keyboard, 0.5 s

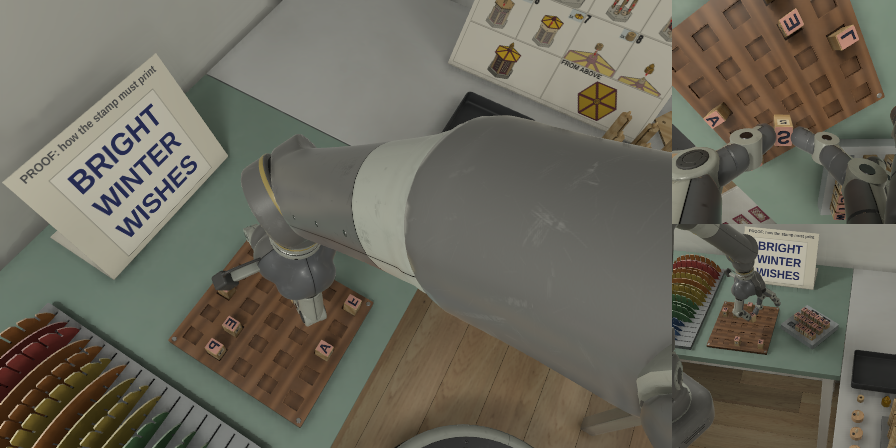R -27 659 268, -3 100 7, -42 -7 91, 13, tips 0 -20 176, 30 105 172, 0 17 178, -30 97 175. Camera 749, 4 87 49, 100 -5 0

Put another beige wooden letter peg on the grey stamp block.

> d16 r1 w74 q49 x13 thumb 0 -1 0 index 0 -4 2 middle 0 3 1
